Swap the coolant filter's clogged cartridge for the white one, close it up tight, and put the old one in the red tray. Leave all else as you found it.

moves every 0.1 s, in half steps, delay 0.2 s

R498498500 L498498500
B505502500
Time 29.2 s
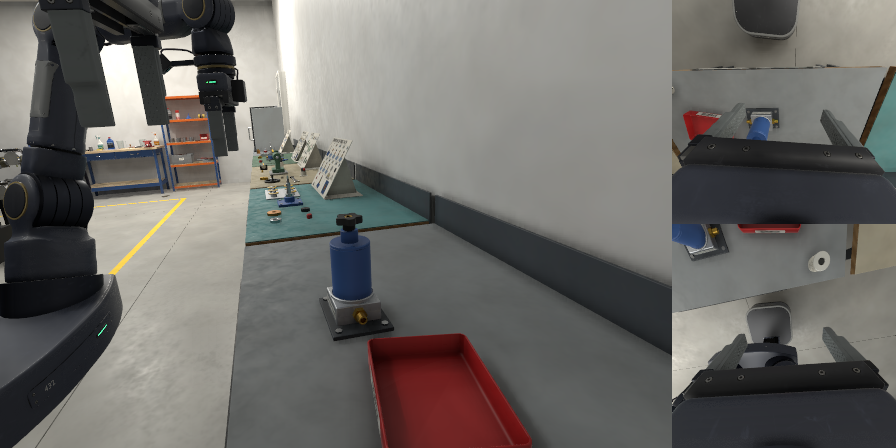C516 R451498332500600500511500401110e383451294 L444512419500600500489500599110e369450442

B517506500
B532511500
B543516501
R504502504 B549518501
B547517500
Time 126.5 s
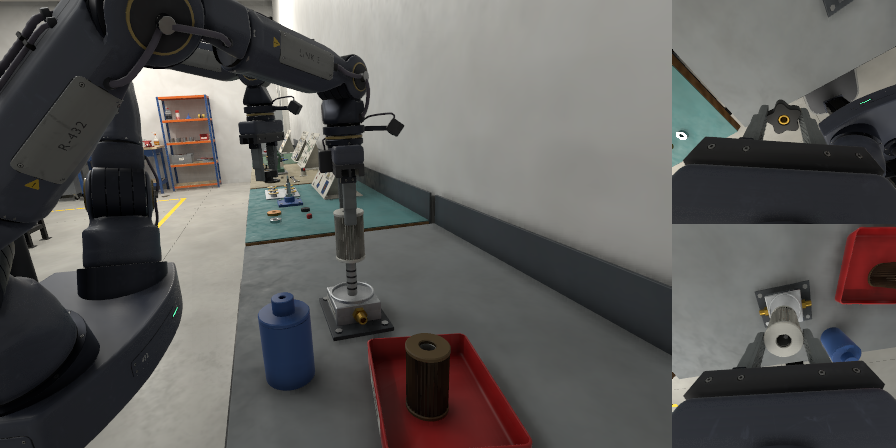C516 R498543406500600500511500401053e451470344 L452531461500600500460500408044e377451462

R498498496
R496498494
R496500494
R498502496
R498506498
R498508498e508508497
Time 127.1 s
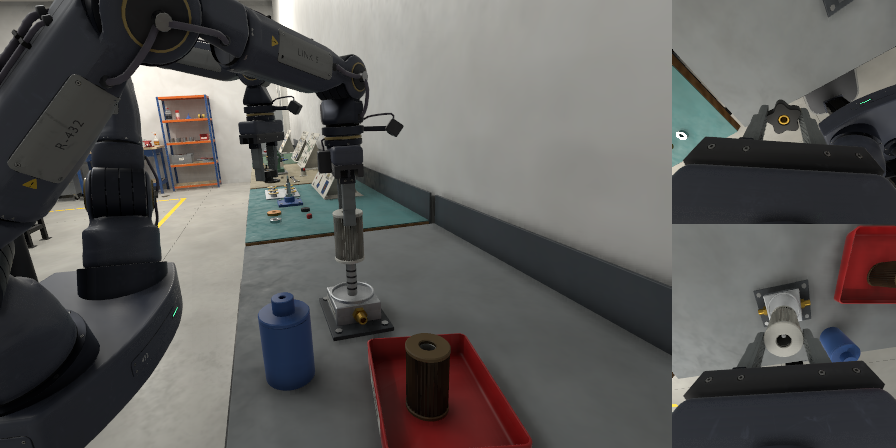C516 R498543405500600500512500401053e451470344 L452531461500600500460500408044e377451462

R498510498
R500510498
R498508498
R498506498
R498504498
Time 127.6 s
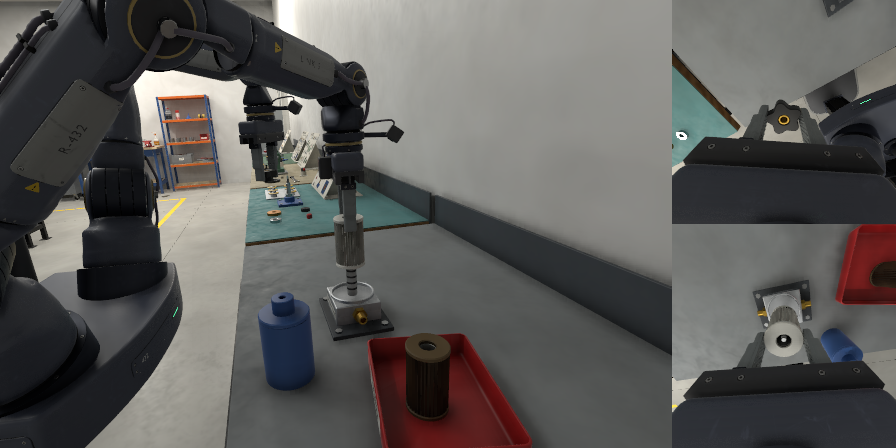C516 R498546405499600500511500401053e452471343 L452531461500600500460500408044e377451462

hold
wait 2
R498502498
R498508498
R498514498
R498518496
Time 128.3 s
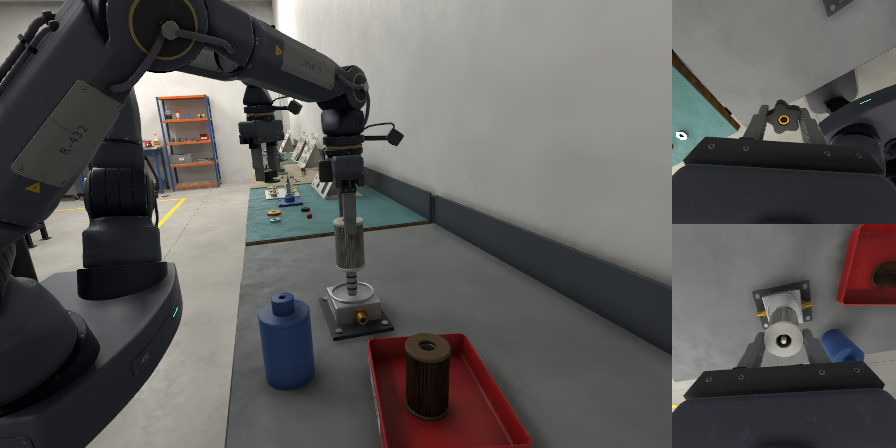C516 R498547405500600500511500401053e452472343 L452531461500600500460500408044e377451462

R498520496
R500520496
R498522496
R498524496
R496522498
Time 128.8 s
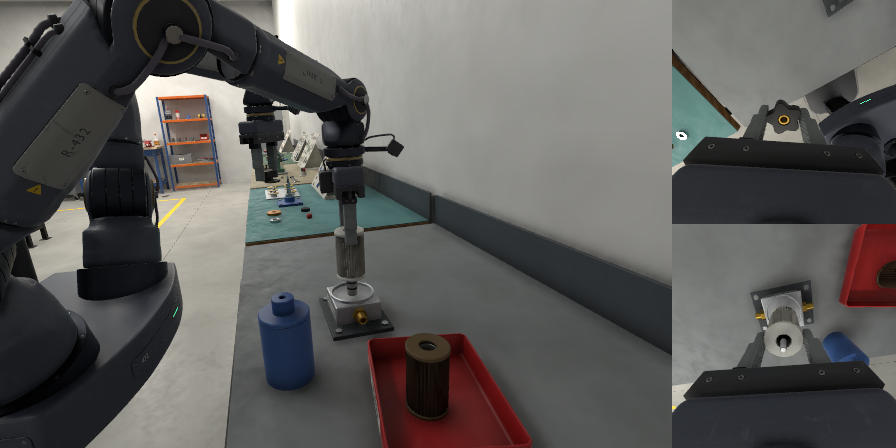C516 R498552405500600500512500401053e453473343 L452531461500600500460500408044e377451462

R496518498
R496516498
R496516498
R498514496
R498512496
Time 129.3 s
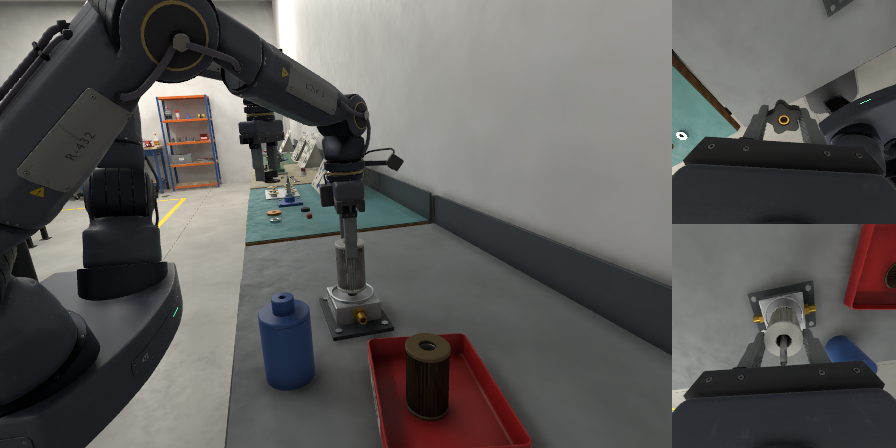C516 R498558405500600500511500401053e454474344 L452531461500600500460500408044e377451463

R498508496
R498506496
R498504496
R498506496
hold
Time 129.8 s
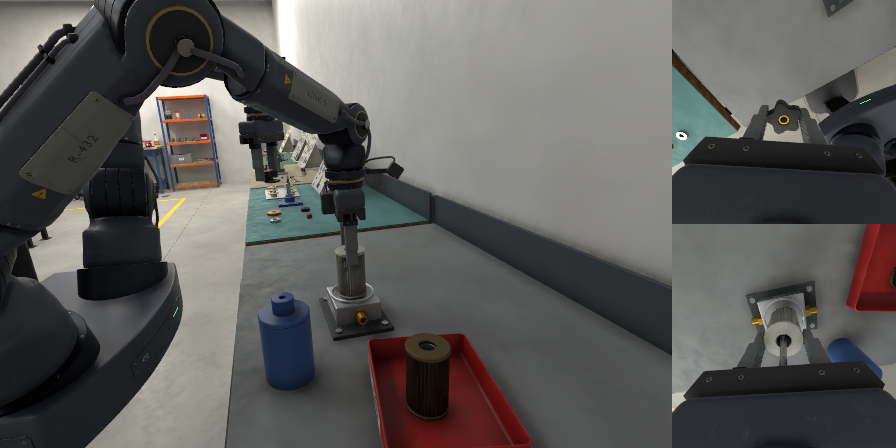C516 R498561405500600500511500401053e455475344 L452531461500600500460500408044e377451463

hold
R498502496
R498500496500500500526
R498498496
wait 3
R498498498
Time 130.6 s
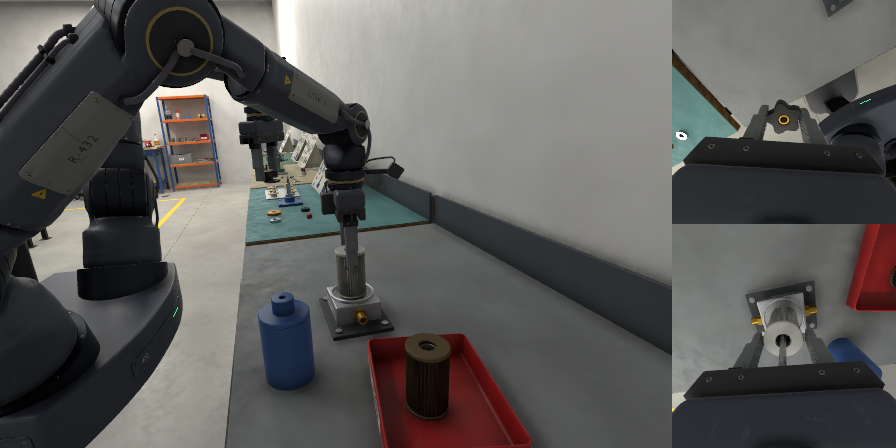C516 R498561405500600500511500401067e455475344 L452531461500600500460500408044e377452462

R498496498
R498486498
R498474498500500500507
R498462498
R500454500500500500511
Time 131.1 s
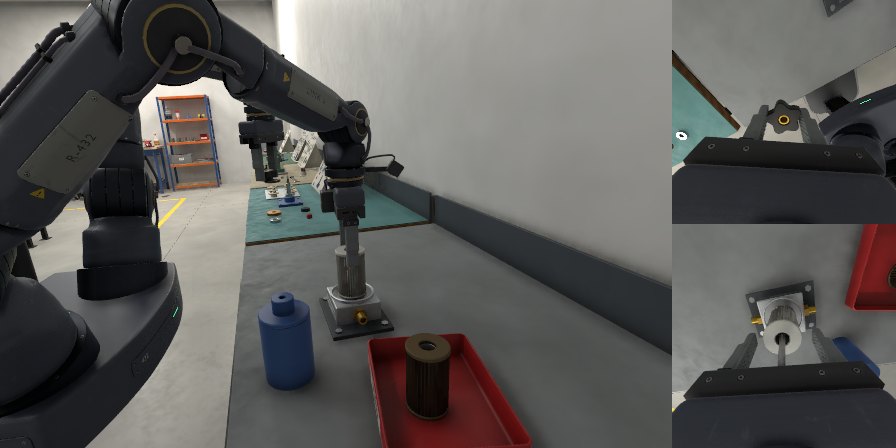C516 R498559405500600500511500401079e454474344 L452531461500600500460500408044e377451462

R500442500
R500438498500500500514
R498440496
R498450496
R498470498
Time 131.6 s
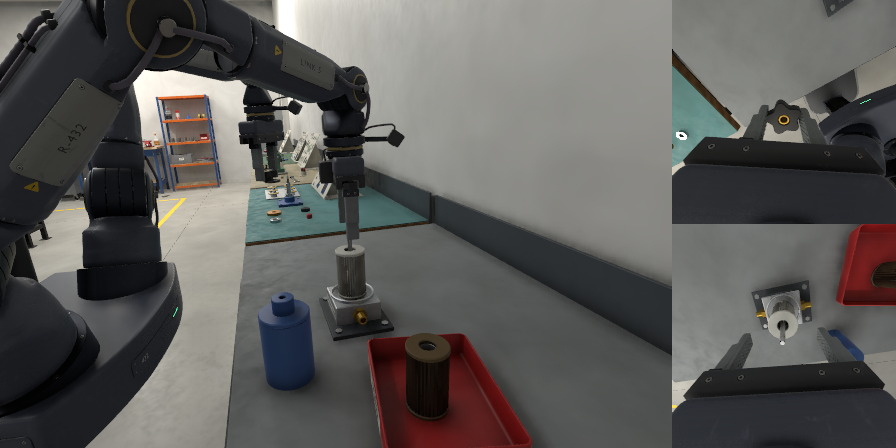C516 R498546405500600500511500401094e452471343 L452531461500600500460500408044e377451462

hold
hold
hold
R489490483500500500506
R477482466e485480465
R462478447
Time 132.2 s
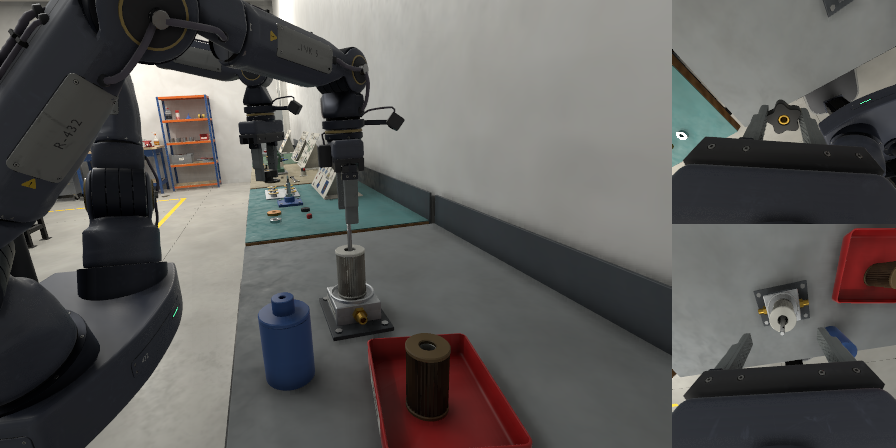C516 R498541405500600500511500401094e450470343 L452531461500600500460500408044e377451462

R453486433500500500508
R450496428
R452506425
R454518423
R454526423
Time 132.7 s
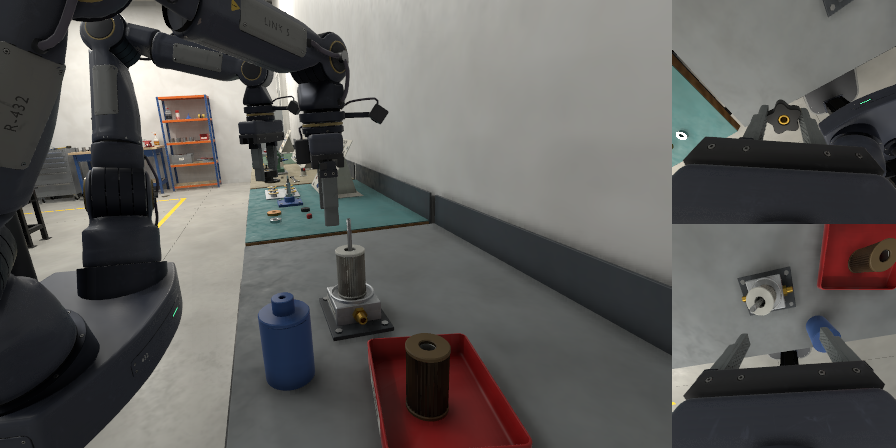C516 R489538391500600500512500401102e442462330 L452531461499600500460500408044e377451462

R457534431
R461540437500500500505
R466554444
R470562452
R477558466500500500497
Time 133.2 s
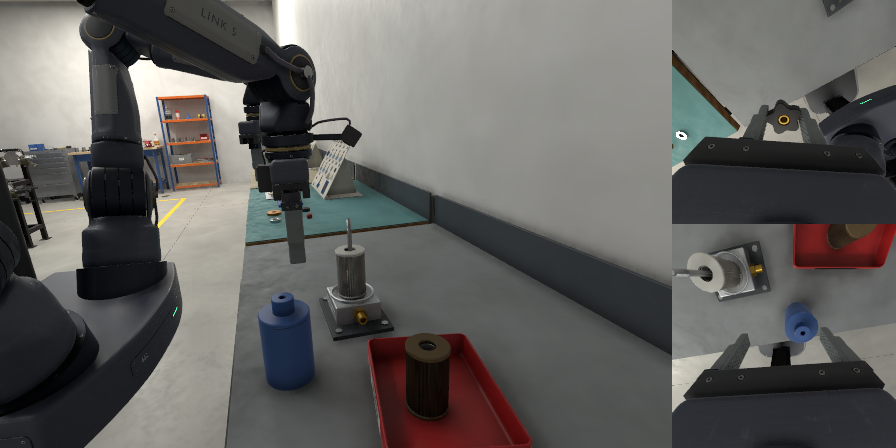C516 R478545373500600500511500401102e431457317 L452531461500600500460500408044e377451462

R482548477
R489526491
hold
hold
hold
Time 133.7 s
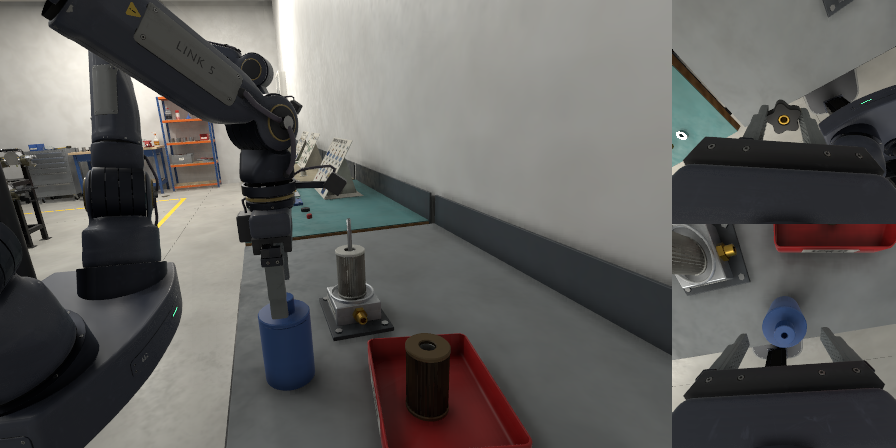C516 R473559365500600500512500401104e430457315 L452531461500600500460500408044e377451462

hold
hold
hold
R500500500
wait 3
R498512496500500500503
R496526496500500500495
